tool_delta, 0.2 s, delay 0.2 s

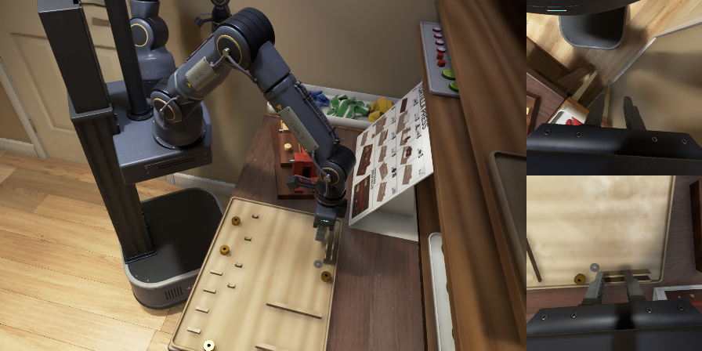R 171 753 578, 0 100 0, 22 0 98, 32. L -124 663 1303, 0 100 0, -40 0 92, 30. Base. Camera 1601, 2 70 71, 100 -3 0

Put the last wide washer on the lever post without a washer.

R493452553501500500500 L500500500 B500500500
